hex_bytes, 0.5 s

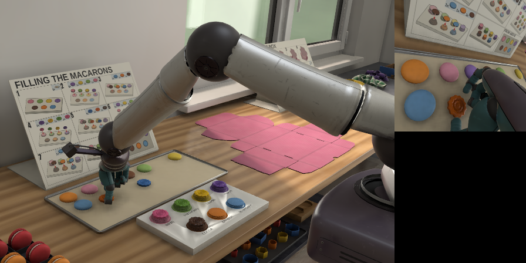R -189 589 1073, 0 100 0, -20 0 98, 29, tips 16 16 107, 16 77 108, 7 44 74, -10 40 66, -22 39 60. Camera 599, 2 34 94, 100 -7 0

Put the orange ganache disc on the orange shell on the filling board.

7FE7FA873800800800B15800800800800800800800800800800800800800800800
